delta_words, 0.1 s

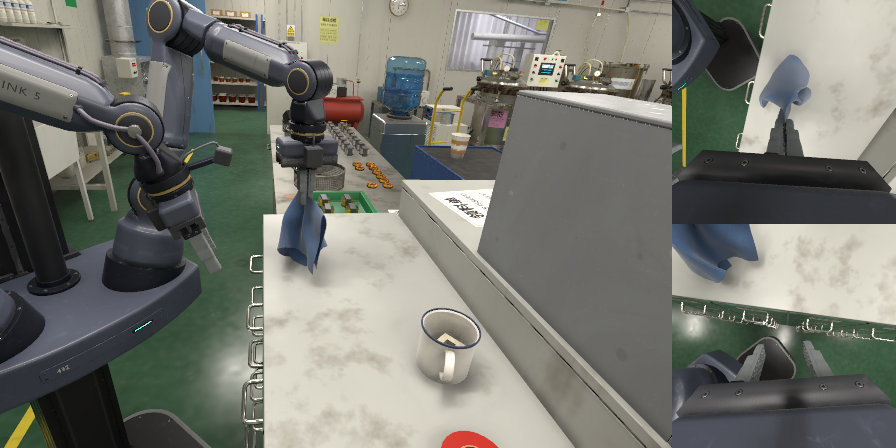R -185 323 530, 32 94 13, 38 0 -92, 55. L -44 287 712, 0 100 0, 92 0 39, 2. Camera 456, 3 43 90, 100 -6 0

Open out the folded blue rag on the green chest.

R right 6 down 1 away 6 L right 5 down 5 away 2 tipleft 1 close 2
